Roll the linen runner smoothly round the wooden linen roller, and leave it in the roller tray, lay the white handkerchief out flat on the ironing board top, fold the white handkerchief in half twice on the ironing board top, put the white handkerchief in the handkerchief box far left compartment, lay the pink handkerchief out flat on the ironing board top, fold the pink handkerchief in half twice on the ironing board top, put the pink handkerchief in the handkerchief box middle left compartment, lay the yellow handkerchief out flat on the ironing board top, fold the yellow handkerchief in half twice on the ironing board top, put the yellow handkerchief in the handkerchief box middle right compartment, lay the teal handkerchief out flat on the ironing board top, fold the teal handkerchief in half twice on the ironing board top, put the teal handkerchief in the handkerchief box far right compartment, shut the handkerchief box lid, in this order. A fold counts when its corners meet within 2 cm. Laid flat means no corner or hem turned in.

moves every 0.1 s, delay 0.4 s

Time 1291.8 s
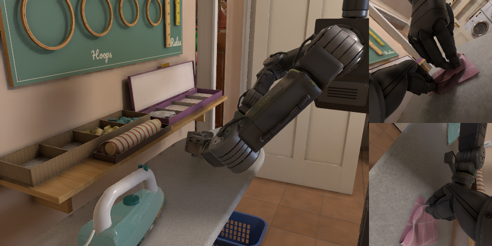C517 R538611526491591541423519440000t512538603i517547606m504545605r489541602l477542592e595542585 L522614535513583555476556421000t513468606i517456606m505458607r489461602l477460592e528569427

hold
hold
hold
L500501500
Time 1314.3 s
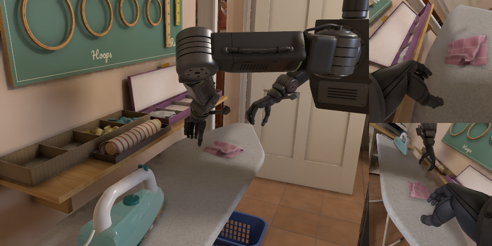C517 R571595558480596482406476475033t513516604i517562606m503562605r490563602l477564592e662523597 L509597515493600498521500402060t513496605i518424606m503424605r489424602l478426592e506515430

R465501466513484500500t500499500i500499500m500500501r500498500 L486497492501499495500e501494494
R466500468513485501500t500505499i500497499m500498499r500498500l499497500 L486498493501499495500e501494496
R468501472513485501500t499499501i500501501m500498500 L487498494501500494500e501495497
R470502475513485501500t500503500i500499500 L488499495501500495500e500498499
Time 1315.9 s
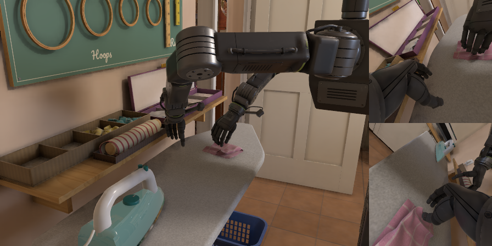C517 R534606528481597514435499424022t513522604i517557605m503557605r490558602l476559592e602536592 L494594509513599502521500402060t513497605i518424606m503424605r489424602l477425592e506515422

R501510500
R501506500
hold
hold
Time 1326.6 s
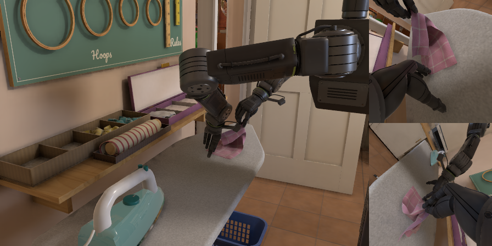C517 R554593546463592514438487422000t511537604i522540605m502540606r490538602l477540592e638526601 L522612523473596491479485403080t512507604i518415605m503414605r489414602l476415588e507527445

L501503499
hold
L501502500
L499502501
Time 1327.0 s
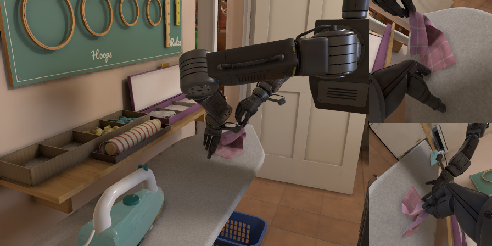C517 R554593546463592514438487422000t511537604i522540605m502540606r490538602l477540592e638526601 L522613523473596491479485403080t512507604i518415605m503414605r489414602l476415588e507528445

L498502502
L496502502
L496502503
L495502503
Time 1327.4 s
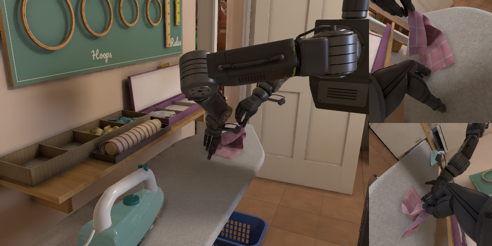C517 R554592546463592514438487422000t511537604i522540605m502540606r490538602l477540592e638526601 L523614523473596491479485403080t512507604i518415605m503414605r489414602l476415588e507528445

L495502503i500500499
L495501503
L495502503
L495502503i499499500
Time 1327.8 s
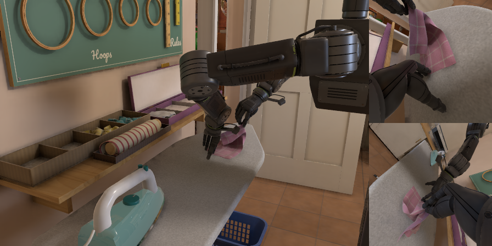C517 R554592546463592514438487422000t511537604i522540605m502540606r490538602l477540592e638526601 L522614524473596491479485403080t512507604i518415606m503414605r489414602l476415588e507528446

L495501503
L495501503
L495501503
hold
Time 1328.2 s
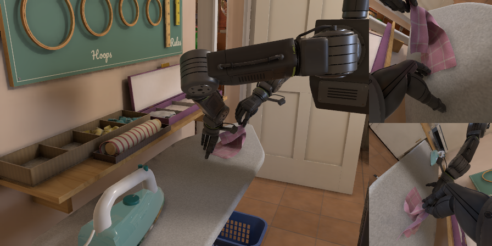C517 R554593546463592514438487422000t511537604i522540605m502540606r490538602l477540592e638526601 L520614525473596491479485403080t512507604i518415605m503414605r489414602l476415588e508528447

Li499501500
hold
hold
Li500501501
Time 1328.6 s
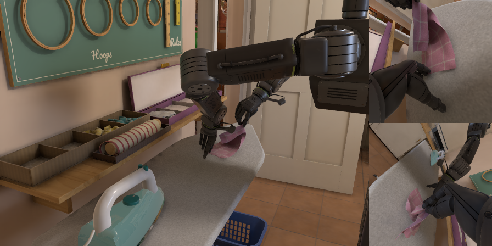C517 R554593546463592514438487422000t511537604i522540605m502540606r490538602l477540592e638526601 L519614526473596491479485403081t512507604i518414605m503414605r489414602l476415588e508528448

hold
hold
Li501501500
Li501500500
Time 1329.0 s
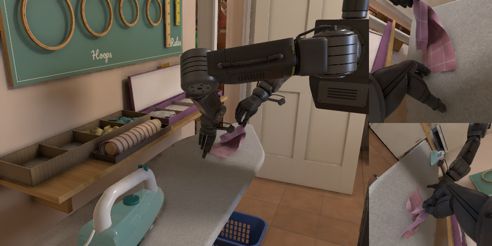C517 R554592546463592514438487422000t511537604i522540605m502540606r490538602l477540592e638526601 L518614527473596491479485403081t512507604i517414605m503414605r489414602l476415588e508527448

hold
hold
hold
hold
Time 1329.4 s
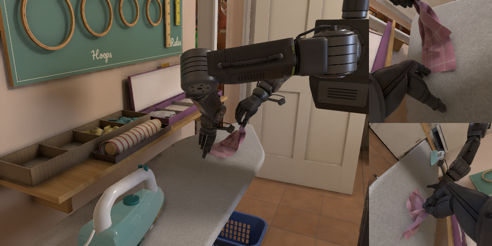C517 R554592546463592514438487422000t511537604i522540605m502540606r490538602l477540592e638526601 L518614527473596491479485403080t512507604i517415605m503414605r489414602l476415588e508527448

hold
hold
hold
Li501500500
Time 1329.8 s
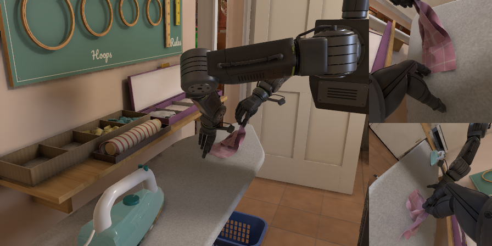C517 R554592546463592514438487422000t511537604i522540605m502540606r490538602l477540592e638526601 L518614527473596491479485403080t512507604i517414605m503414605r489414602l476415588e508527448

hold
hold
hold
Li501501500
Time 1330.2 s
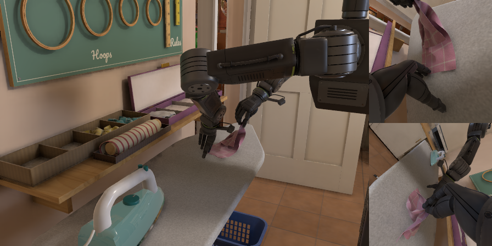C517 R554592546463592514438487422000t511537604i522540605m502540606r490538602l477540592e638526601 L518614527473596491479485403080t512507604i517414605m503414605r489414602l476415588e508527448

hold
hold
L501497500
L501494500
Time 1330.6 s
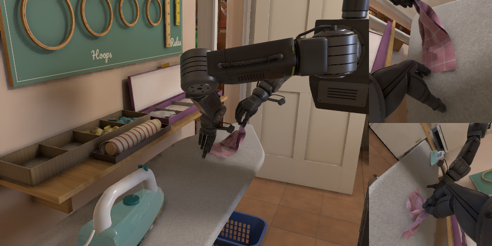C517 R554592546463592514438487422000t511537604i522540605m502540606r490538602l477540592e638526601 L518614527473596491479485403080t512507604i517414605m503414605r489414602l476415588e508527448

L501491500
L501490500500501499500t500496500i500504500m500503500r500502500l500502501
L501491500500503495500t500495500m500505500r500505500l500503501
L500492501499506491500t500495500i499505500m500505500r500507500l500504502
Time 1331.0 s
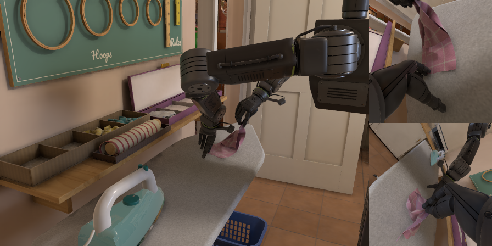C517 R554593546463592514438487422000t511537604i522540605m502540606r490538602l477540592e638526601 L518614527473596491479485403080t512507604i518414605m503414605r489414602l476415588e508527448

L498493503500508487500t500495500i499505500m500505500r500505500l500505502e500483507
L496493505500509486500t500493500i500505500m500507500r500506500l500505502e500492504
L496493508501510485500i500505500m500505500r500505500e500505499
L496494510501510485500t500493500i500507500m500507500r500507500l500506501
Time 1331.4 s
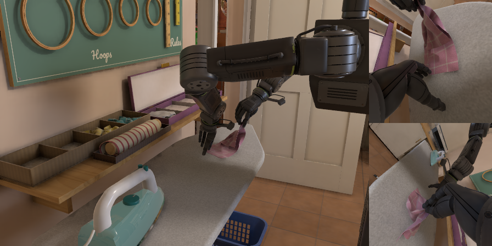C517 R554592546463592514438487422000t511537604i522540605m502540606r490538602l477540592e638526601 L518611527474596491478485404074t513504604i518418605m503417605r489416602l476418589e507525448

L497493513501510484500t500495500i500506500m500510500r500510500l500506500
L497494515501510484500t500493500i500507500m500512500r500507500l500507500
L497496517501510483500t500489500i500510500m500511500r500509500
L498498517501510484500t500496500i500502500m500499500r500505500l500505500
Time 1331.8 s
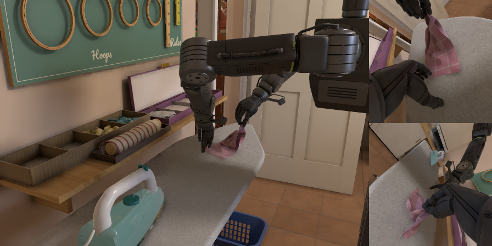C517 R554593546463592514438487422000t511537604i522540605m502540606r490538602l477540592e638526601 L518609528486599492468488406060t513497604i518424605m503424605r489423602l477424591e507522449

L499500513501507488500t500490499i500506499m500500499r500506500l500506500
Lt500499500i500504500m500502500l500504500
Lt500497500m500505500l500502500
R501500499 Lt500495499i500502500m500502500
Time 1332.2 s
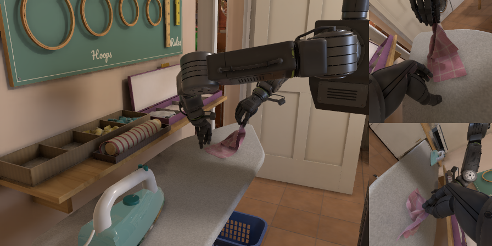C517 R554592546463592514438487422000t511537604i522540605m502540606r490538602l477540592e638527601 L517607533502600493457494410042t513489604i518433605m503436605r489433602l477432592e508530450

Lt500499500m500501500
Lt500496500i500503500m500502500
Lt500502500i500499500m500501500
L501500498500494501500t500501500i500499500
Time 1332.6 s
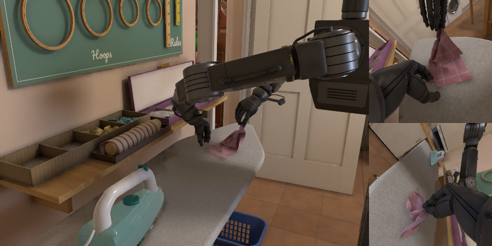C517 R554592546463592514438487422000t511537604i522540605m502540606r490538602l477540592e638527601 L517607536512599493451500413032t513483604i518439605m503438605r489439602l477437592e511536453

L502500497500488502500t500502500m500499500
L503501497501482503500e494483490
L505501497501479503500r500499500
L505502497501478503500t500501500
L505502497501478503500i500499500
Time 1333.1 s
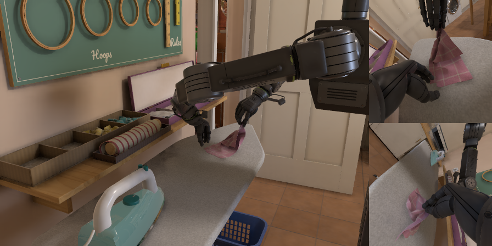C517 R554592546463592514438487422000t511537604i522540605m502540606r490538602l477540592e638526601 L517607536512599493452500412029t513481604i518440605m503440605r489439602l477437592e510536453

L505502497501478503500e497467507
L506502496501479503500m500499500l500499500e499467512
L508502496501479503500e499480505
L509502496502479502500t500501500
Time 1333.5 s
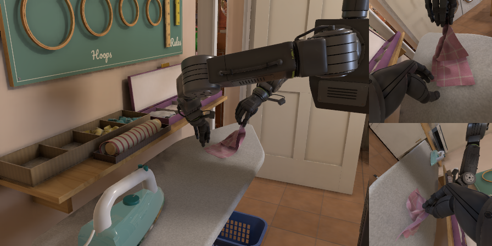C517 R554592546463592514438487422000t511537604i522540605m502540606r490538602l477540592e638526601 L517607536510599496470499404030t513482604i518439605m503439605r489438602l477437592e509530450

L508503497502478502500
L505502498502478503500
L503502499502477504500
L502502500502477504500i500499500r500499500
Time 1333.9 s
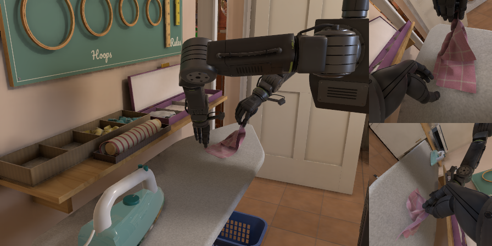C517 R554592546463592514438487422000t511537604i522540605m502540606r490538602l477540592e638526601 L519608535506600498496498400032t512482604i518438605m503438605r489438602l477436592e508521452

L503503500502477504500
L503504499502478504500m500499500l500499500
L504504499501478504500
L504504499501478504500
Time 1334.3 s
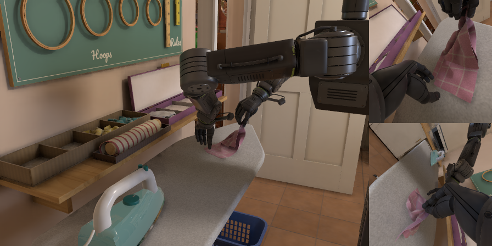C517 R554592546463592514438487422000t511537604i522540605m502540606r490538602l477540592e638526601 L521609534504600500515500401032t512483604i518438605m503438605r489438602l477436592e508528447

L505506499501479504500
L505509500501480504500e509517510
L506511501500482504500e510517513
L506512502500483504500e510516515
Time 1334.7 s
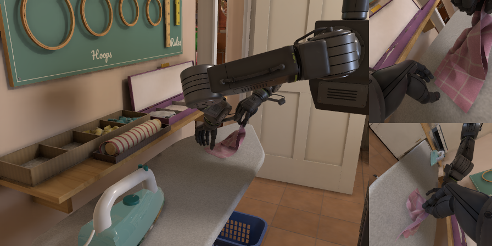C517 R554592546463592514438487422000t511537604i522540605m502540606r490538602l477540592e638526601 L521609534500600502538502408033t512483604i518437605m503437605r489437602l477435592e509537445

L505510502500488503500
L503506501500492502500
hold
hold
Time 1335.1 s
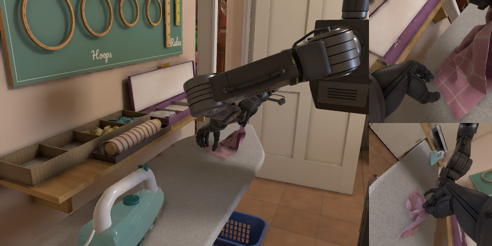C517 R554592546463592514438487422000t511537604i522540605m502540606r490538602l477540592e638526601 L522611534496600503557505418033t512483604i518437605m503437605r489437602l477435592e512543447

L501501499500500500500
hold
hold
L500502498500501498500
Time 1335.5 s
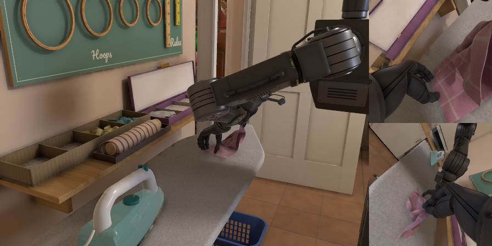C517 R554592546463592514438487422000t511537604i522540605m502540606r490538602l477540592e638526601 L523614535493600502566506425033t512483604i518437605m503437605r489437602l477435592e514546450

L500503497501502497500
L500504496501503495500
L500504495502503495500
L500503496
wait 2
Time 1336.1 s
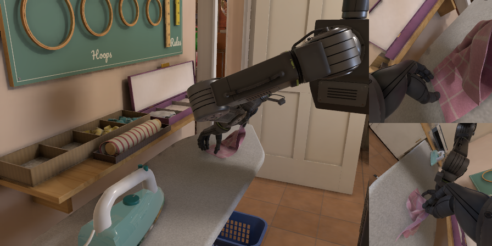C517 R554592546463592514438487422000t511537604i522540605m502540606r490538602l477540592e638526601 L523614535495600502565505424033t512483604i518437605m503437605r489437602l477435592e513546449

hold
hold
L500502500
L500503500
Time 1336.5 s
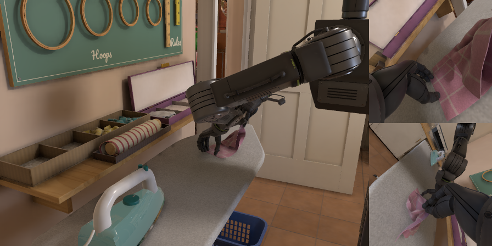C517 R554592546463592514438487422000t511537604i522540605m502540606r490538602l477540592e638526601 L523615534499600503564504423033t512483604i518437605m503437605r489437602l477435592e513546447

L501504501
hold
L501504500
Lt501500501
L500503499500500500500
